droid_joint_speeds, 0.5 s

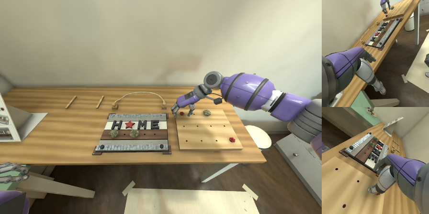R joints 94 42 -81 81 108 -62 -61, 522 -114 60, 0 0 -100, -1 100 0, 54, tips 15 12 124, 24 81 125, 6 81 125, -10 40 66. L joints -32 33 72 122 96 -83 -52, 190 458 108, 0 0 -100, -86 50 0, 93, tips 15 8 124, 21 -98 127, 4 -102 125, -12 -103 122. Torso joints 441. Base. Head 0 47. Camera 162 0 500, 68 0 -73, 0 -100 0

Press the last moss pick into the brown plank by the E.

[-0.01, 0.05, 0.17, -0.66, 0.20, -0.40, -0.66, 0.44, 0.000, 0.000, 0.000, 0.000, 0.000, 0.000, 0.000, 0.000, 0.000, 0.000, 0.000, 0.000, 0.00, 0.00, 0.00, 0.00, 0.00, 0.00, 0.00, 0.03, 0.000, 0.000, 0.000, 0.000, 0.000, 0.000, 0.000, 0.000, 0.000, 0.000, 0.000, 0.000, -0.001, 0.000, 0.000, 0.000, 0.00, 0.00]
